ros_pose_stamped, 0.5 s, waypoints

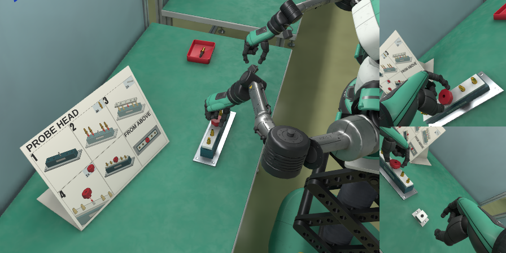R 467 -140 142, 0 0 -100, 94 34 0, 19, tips 15 23 124, 15 71 126, 6 43 74, -10 41 66, -21 39 59. L 501 149 87, 0 0 -100, -100 -7 0, 12, tips -3 -28 124, 33 -65 125, 6 -45 69, -10 -41 62, -22 -41 56. Base. Camera 203 1074 1036, 28 -64 -71, -92 -40 0
right_pose: {position: {x: 0.4670, y: -0.1403, z: 0.1425}, orientation: {x: -0.573, y: -0.819, z: -0.002, w: 0.001}}
right_gripper: {position: 0.0185}
right_thumb: {thumb_x: 0.0152, thumb_y: 0.0234, thumb_z: 0.1244}
right_index: {index_x: 0.0150, index_y: 0.0705, index_z: 0.1255}
right_middle: {middle_x: 0.0061, middle_y: 0.0433, middle_z: 0.0737}
right_ring: {ring_x: -0.0098, ring_y: 0.0407, ring_z: 0.0661}
right_little: {little_x: -0.0213, little_y: 0.0395, little_z: 0.0592}
left_pose: {position: {x: 0.5014, y: 0.1485, z: 0.0867}, orientation: {x: -0.733, y: 0.680, z: -0.001, w: 0.002}}
left_gripper: {position: 0.0122}
left_thumb: {thumb_x: -0.0035, thumb_y: -0.0275, thumb_z: 0.1239}
left_index: {index_x: 0.0331, index_y: -0.0647, index_z: 0.1253}
left_middle: {middle_x: 0.0065, middle_y: -0.0448, middle_z: 0.0691}
left_ring: {ring_x: -0.0101, ring_y: -0.0411, ring_z: 0.0622}
left_little: {little_x: -0.0217, little_y: -0.0407, little_z: 0.0559}
base: {forward: 0.0000, left: 0.0000, turn_left: 0.000}

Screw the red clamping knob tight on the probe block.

right_pose: {position: {x: 0.4670, y: -0.1402, z: 0.1425}, orientation: {x: -0.573, y: -0.819, z: -0.002, w: 0.001}}
right_gripper: {position: 0.0175}
right_thumb: {thumb_x: 0.0155, thumb_y: 0.0231, thumb_z: 0.1244}
right_index: {index_x: 0.0148, index_y: 0.0697, index_z: 0.1255}
right_middle: {middle_x: 0.0061, middle_y: 0.0435, middle_z: 0.0739}
right_ring: {ring_x: -0.0098, ring_y: 0.0407, ring_z: 0.0663}
right_little: {little_x: -0.0211, little_y: 0.0394, little_z: 0.0593}
left_pose: {position: {x: 0.5012, y: 0.1486, z: 0.0871}, orientation: {x: -0.730, y: 0.683, z: 0.002, w: -0.001}}
left_gripper: {position: 0.0276}
left_thumb: {thumb_x: 0.0167, thumb_y: -0.0176, thumb_z: 0.1241}
left_index: {index_x: 0.0138, index_y: -0.0750, index_z: 0.1253}
left_middle: {middle_x: 0.0065, middle_y: -0.0448, middle_z: 0.0692}
left_ring: {ring_x: -0.0102, ring_y: -0.0410, ring_z: 0.0623}
left_little: {little_x: -0.0211, little_y: -0.0408, little_z: 0.0550}
base: {forward: 0.0002, left: 0.0001, turn_left: 0.000}
